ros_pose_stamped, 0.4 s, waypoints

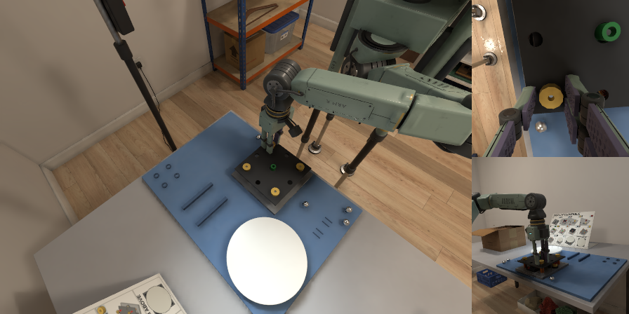R 542 -88 86, 0 0 -100, 99 -12 0, 31. Base. Camera 894 138 666, -34 -40 -85, -71 70 -4
pose: {position: {x: 0.5416, y: -0.0875, z: 0.0857}, orientation: {x: 0.747, y: 0.665, z: 0.002, w: 0.000}}
gripper: {position: 0.0308}
base: {forward: 0.0000, left: 0.0000, turn_left: 0.000}

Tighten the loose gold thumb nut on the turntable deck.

pose: {position: {x: 0.5415, y: -0.0883, z: 0.0848}, orientation: {x: 0.851, y: 0.526, z: 0.001, w: -0.001}}
gripper: {position: 0.0140}
base: {forward: -0.0007, left: -0.0002, turn_left: 0.000}
